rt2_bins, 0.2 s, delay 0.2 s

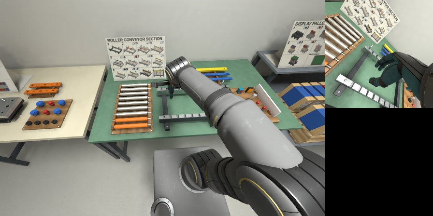R 381 83 1041, -12 0 -99, 98 -14 -12, 32, tips 13 17 104, 20 61 105, 5 61 105. Base. Camera 10 153 1465, 57 -4 -82, -7 -100 0

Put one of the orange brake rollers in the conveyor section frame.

0 126 156 102 116 115 126 154 128 128 128 128 128 128 128 128 128 128 128 128
